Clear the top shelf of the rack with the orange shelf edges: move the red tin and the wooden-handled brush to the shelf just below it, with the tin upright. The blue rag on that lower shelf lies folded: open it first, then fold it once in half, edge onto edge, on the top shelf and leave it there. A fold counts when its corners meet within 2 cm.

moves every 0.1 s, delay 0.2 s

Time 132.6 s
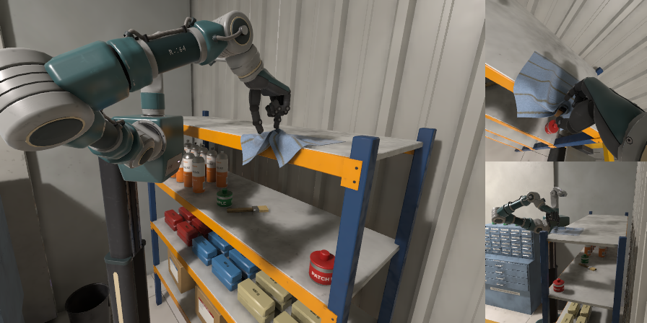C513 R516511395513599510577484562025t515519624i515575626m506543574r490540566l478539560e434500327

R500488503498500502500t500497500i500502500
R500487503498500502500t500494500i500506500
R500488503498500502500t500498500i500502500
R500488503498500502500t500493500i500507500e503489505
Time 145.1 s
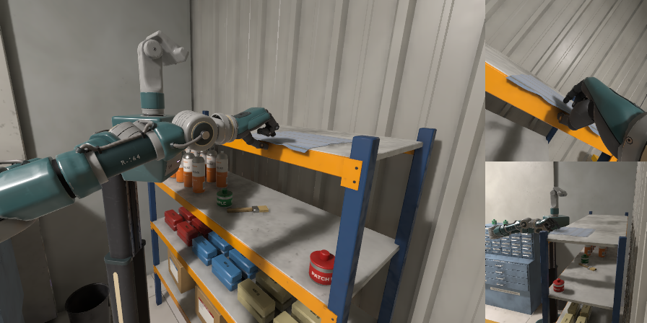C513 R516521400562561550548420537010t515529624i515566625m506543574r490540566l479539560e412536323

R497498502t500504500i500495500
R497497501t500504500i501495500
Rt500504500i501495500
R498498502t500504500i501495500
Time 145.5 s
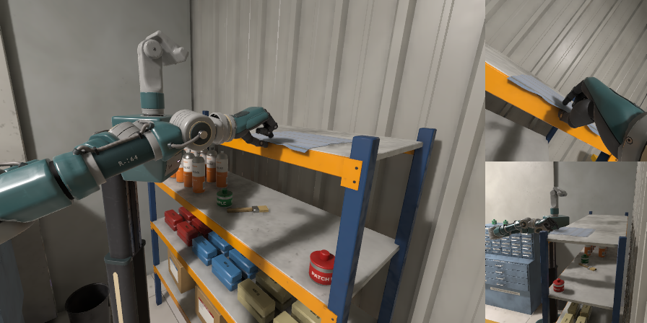C513 R516520400562561549548420538004t515533624i516561625m506543574r490540566l478539560e411537323

R499499502t500504500i500495500
Rt500504500i500495500
Rt499505500i500495500
Rt500506500i501494499
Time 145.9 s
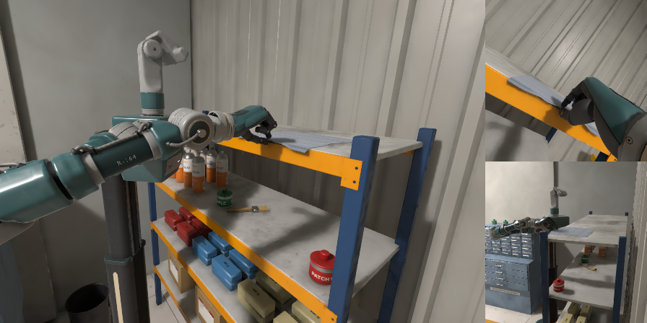C513 R515520399562561550548420537000t515538624i516555626m506543575r490540566l478539560e411537323

Rt500508499i501493498
Ri500496499
Rt500507497i501492497m500500499r500500499l500500499
Rt501510496i502488496m500500497r500500497l501500497
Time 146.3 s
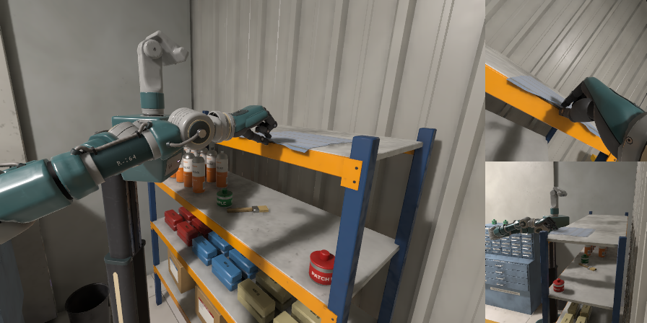C513 R515520399562560550548420537000t515540626i516555626m506543575r490540566l478539560e411537323

R500498504497500503500i502487496
R501495505493500509500m500500497r500500497
R502492505490500513500m500500497r500500497l501500498
R502491504489500514500m500500497r500500497l500500498
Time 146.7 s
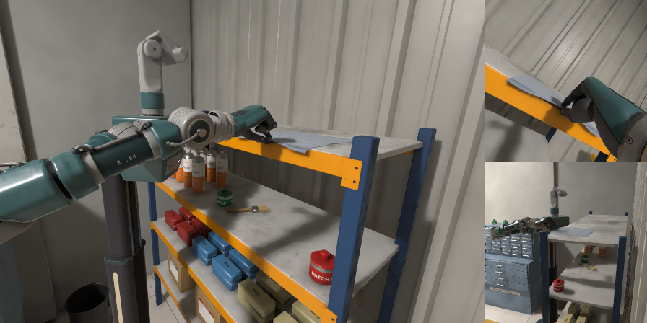C513 R515519399561562549549422539000t515540625i516554626m506543572r490540564l479539558e412536323

R502491504489500514500m500500497r500500497l500500498
R502491505489500514500m500500497r500500497l500500498
R502492505489500514500m500500497l500501498
R502492505488500514500m500500497r500501498
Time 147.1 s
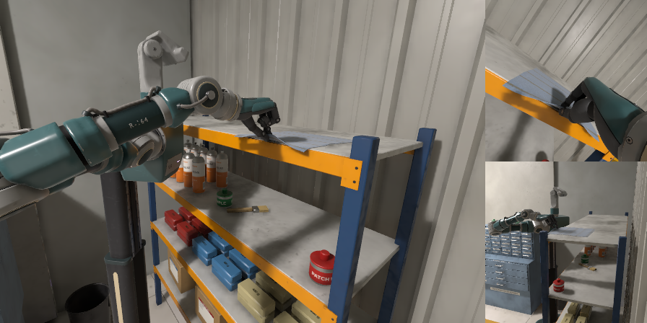C513 R516517400545582536564442551000t515539625i516553626m506543568r490540560l479539555e422520322

R502492505488500514500m500501498l500501499
R502492505489500514500l500501499e518463510
R502493504489500514500m500501499r499501499
R501493504489500513500
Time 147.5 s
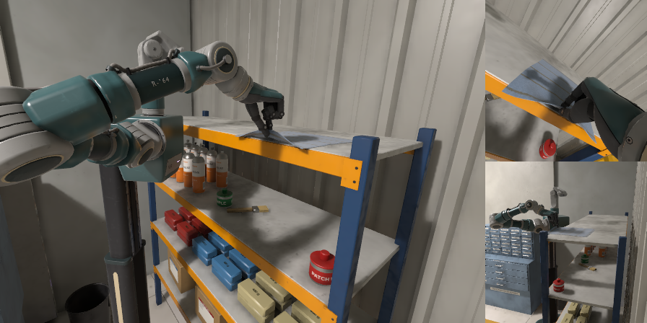C513 R517514401527594521573466559000t515539625i516553626m506544565r490541558l479540553e431505325

R500495504492500510500r500501499
Rr500501499
hold
hold
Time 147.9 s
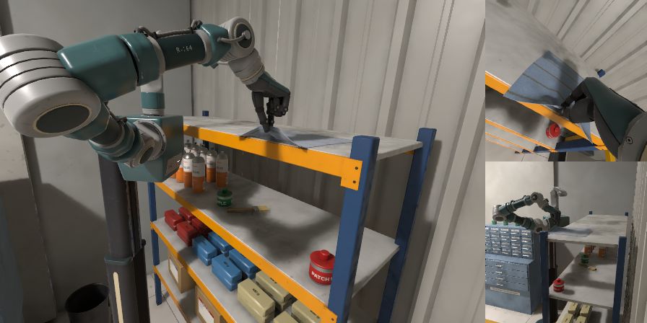C513 R517512401511599509577486562000t515539625i516553626m506545564r490542558l478541552e437495330

hold
hold
R500500503
R500501502
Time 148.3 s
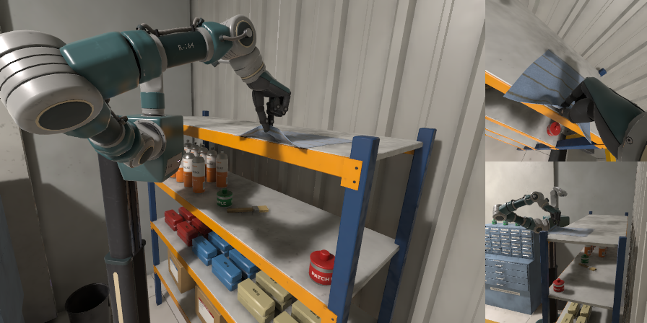C513 R517512401511599509577486562000t515539625i516553626m506545564r490542557l478541552e437495330

hold
hold
hold
hold
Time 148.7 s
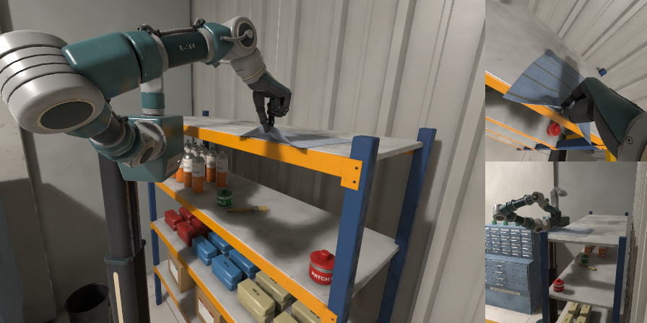C513 R517512401511599509577486562000t515539625i516553626m506545564r490542557l478541552e437495330

R505497507496500505500
R512495511492500510500
R516494516490500513500
R517493517489500513500
R518492517490500512500
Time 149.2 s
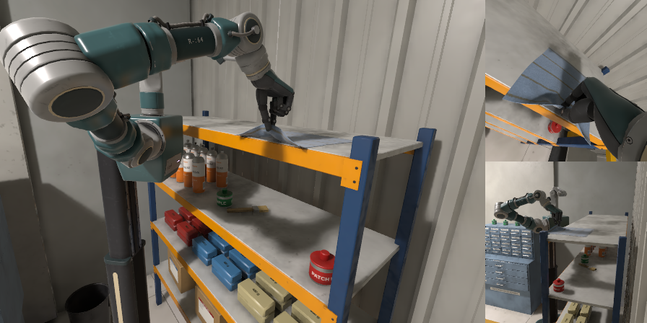C513 R520511403501600502578498562000t515539625i516553626m506545564r490542557l478541552e445485336

R519492518491500510500e530475533
R520494519494500507500e527480532
R521494519496500504500
R521495519497501503500
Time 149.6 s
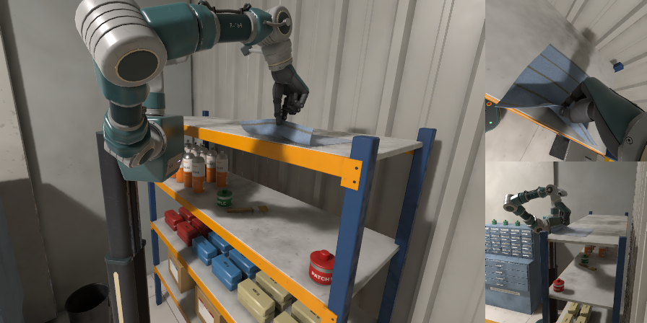C513 R528508409485598488577520561000t515539625i516552626m506545564r490542557l478541552e458474351

R522495520498500502500
R522495520499500501500
R522496520
R521496519
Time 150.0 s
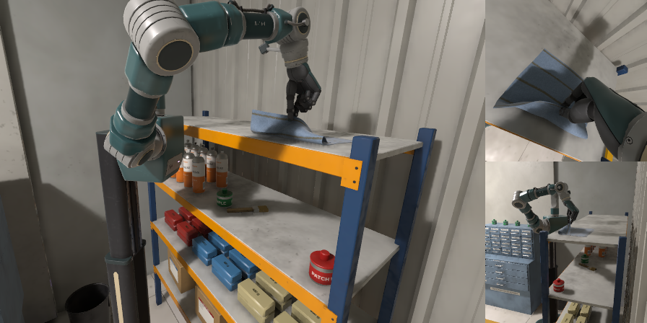C513 R538506417480597484576526560000t514538625i516552626m506545564r490542557l478541552e468471362

R520496519e518498524
R517497517
R514497514
R507498508500500500500
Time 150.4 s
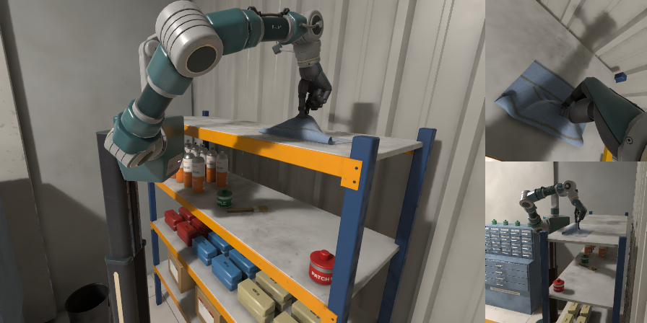C513 R546505424480597484576526560000t514538625i516552626m506545564r490542557l478541552e474471369

hold
hold
hold
hold
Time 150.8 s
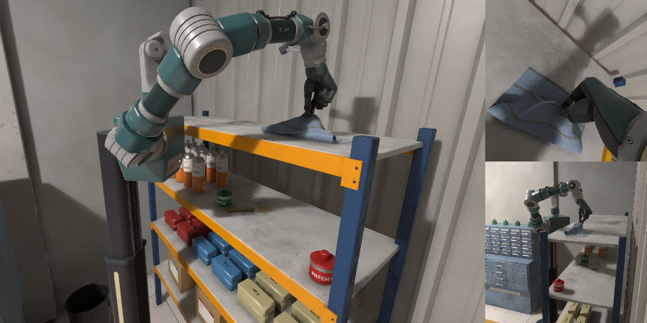C513 R550504427479597484576526560000t514538625i516552626m506545564r490542557l478541552e478471374

hold
R499499502
R498499501
hold
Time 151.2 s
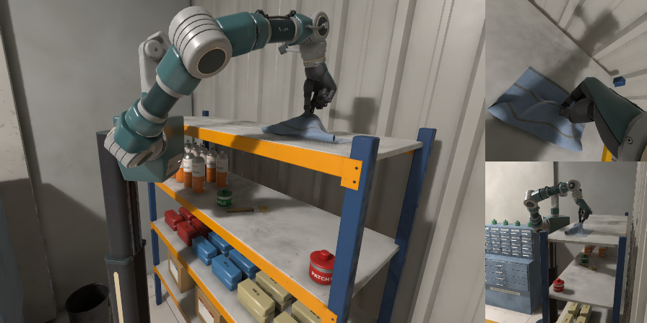C513 R550504427480597484576526560000t514538625i516552626m506545564r490542557l478541552e478471374

hold
hold
R506501507
R512503512
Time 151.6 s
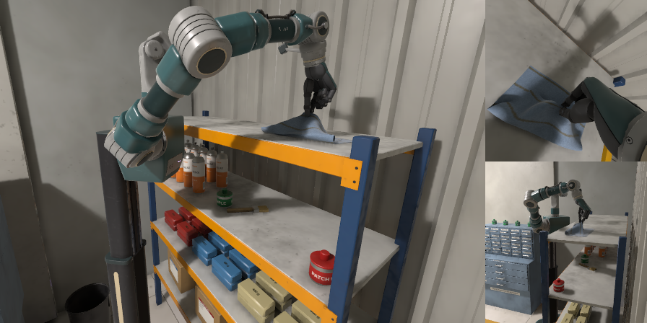C513 R550504427480597484576526560000t514538625i516552626m506545564r490542557l478541552e477471374

R516505515
R515507514
R513509512
R510512509
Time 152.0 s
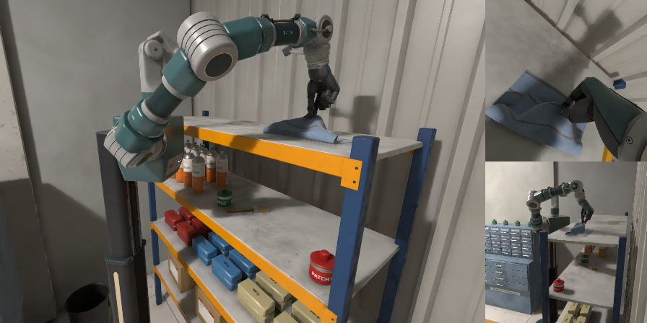C513 R555505431479597484576526560000t514538625i516552626m506545564r490542557l478541552e483473380

R507514507e507505507
R504516506
R502515505
R501514503
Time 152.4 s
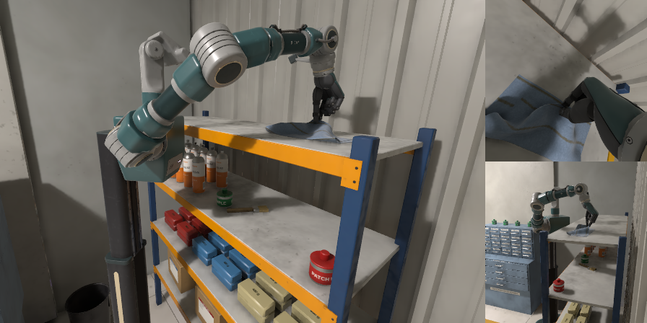C513 R560510434479597484576526560000t514538625i516552626m506545564r490542557l478541552e485474383

R500508502
hold
R498500502
hold
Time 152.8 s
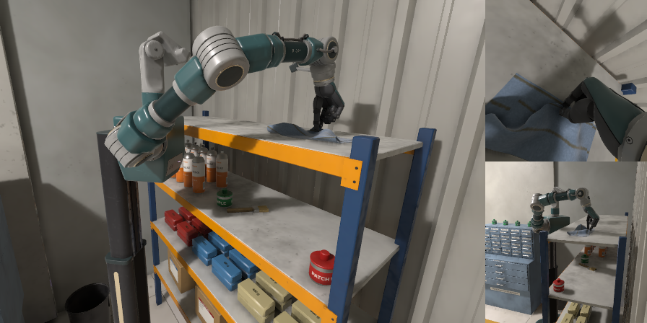C513 R561516435480597484576526560000t514538625i516552626m506545564r490542557l478541552e486476382

hold
Rt501508497i501494498m500499502r500500502l501499501
R500499502t501502498i500500499m500500506r500499504l501498503
Rt501498499i499506500m500500506r500498508l501498506
Ri499509501m500500506
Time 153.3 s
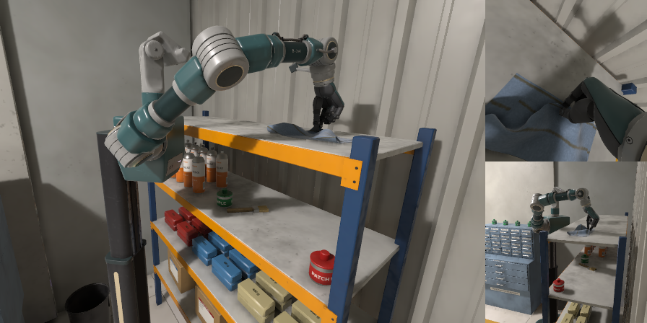C513 R561516435480597484576526560000t514538625i517552626m506544565r490542558l479541553e486476382

Ri499511500m500499505l500500504
Ri499509500r500500502
R498500501i500502499
Rt500499500
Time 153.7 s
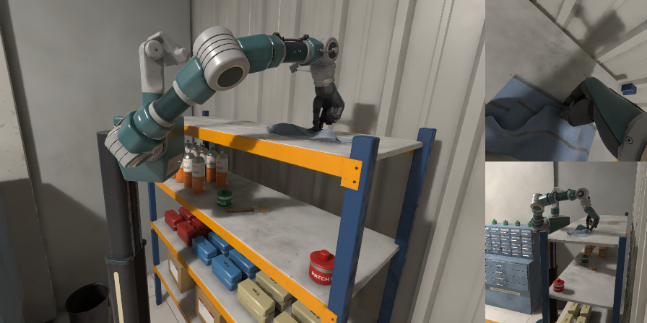C513 R561516435480597484576526560000t515536624i516556627m506544572r490540565l479539558e486476382

R499500502t500497500i500500499
hold
R500499503t500495500i499504500
Rt500497500
